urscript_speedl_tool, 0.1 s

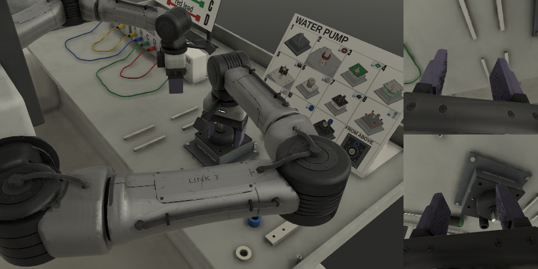R 61 561 682, 0 100 1, -92 0 40, 65. L -67 562 914, -1 100 0, 11 0 -99, 61. Base. Camera 687, 1 64 77, 100 -1 0

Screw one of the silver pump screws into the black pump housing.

speedl(in_tool([0.162, -0.083, 0.157, -0.01, 0.03, 0.00]), a=5) # right
rq_move(188) # right
speedl(in_tool([0.000, 0.000, 0.000, 0.00, 0.00, 0.00]), a=5) # left
rq_move(91) # left
set_base([0.000, 0.000, 0.00])
